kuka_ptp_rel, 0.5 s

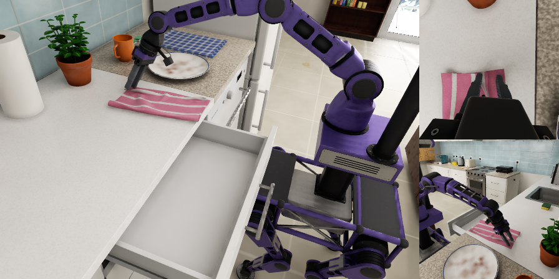R joints -5 54 10 57 5 45 12, 755 174 933, 38 27 -88, -5 -95 -31, 27. Torso joints 66. Camera 191 965 1462, 24 -74 -63, -93 -35 6

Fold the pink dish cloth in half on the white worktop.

PTP_REL {A1 -3.19, A2 1.69, A3 -2.91, A4 -4.93, A5 -5.15, A6 5.32, A7 -2.51}
